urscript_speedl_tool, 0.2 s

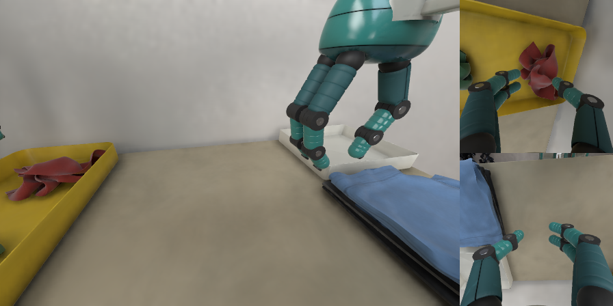R 124 85 167, 1 100 0, -98 1 -21, 40, tips 0 -29 146, 12 28 147, -12 28 146. L -482 139 286, -13 94 32, -25 -34 91, 50, tips 0 34 146, 12 -33 147, -12 -33 146. Base. Head -11 29. Camera 284, 0 48 88, 100 0 0

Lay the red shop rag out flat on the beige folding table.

speedl(in_tool([0.000, 0.000, 0.000, 0.00, 0.00, 0.00]), a=5) # right
rq_move(175) # right
set_thumb([0.000, 0.000, 0.000]) # right
set_index([0.000, 0.000, 0.000]) # right
set_middle([0.000, 0.000, 0.000]) # right
speedl(in_tool([-0.012, -0.002, 0.020, 0.03, -0.01, -0.55]), a=5) # left
rq_move(186) # left
set_thumb([0.000, -0.037, -0.008]) # left
set_index([0.000, 0.028, -0.007]) # left
set_middle([0.000, 0.027, -0.007]) # left
set_base([0.000, 0.000, 0.00])
set_head([0.00, 0.00])
